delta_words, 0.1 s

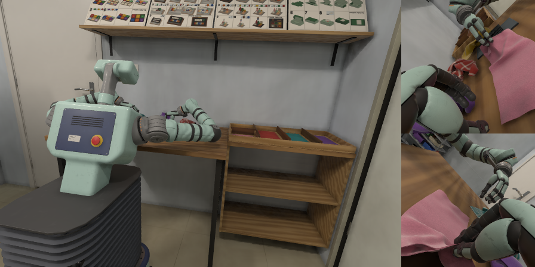R -203 295 1234, -35 93 6, -92 -36 14, 0, tips 12 32 106, 18 41 105, 2 39 106. L -437 270 1302, 30 95 4, -94 31 -13, 29, tips 13 -19 104, 18 -60 105, 3 -61 105. Base. Camera 1158, 2 27 96, 100 -6 0

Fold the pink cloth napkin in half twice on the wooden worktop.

R right 14 down 17 near 3 tipaway 1 tipleft 5t503521492i499488495m502494496 L right 22 up 1 near 2 cw 1 tipleft 1 close 3t500499500i500501500m500500500 B500500500
